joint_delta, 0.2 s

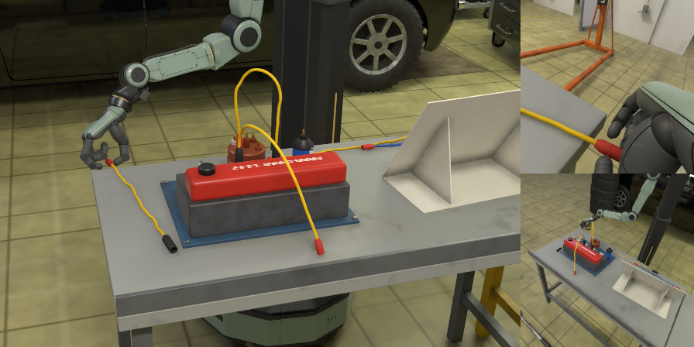R joints 9 5 79 23 -46 0, 624 18 -14, 8 38 -92, 98 -20 0, 15, tips 23 32 129, 23 81 131, 8 52 89, -13 48 79. Torso joints 730. Base. Camera 1418 1545 843, -58 -67 -46, -76 65 2

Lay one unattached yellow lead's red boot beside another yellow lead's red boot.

R500500501500500500501t500500500i500500500m500500500r500500500 B500500500
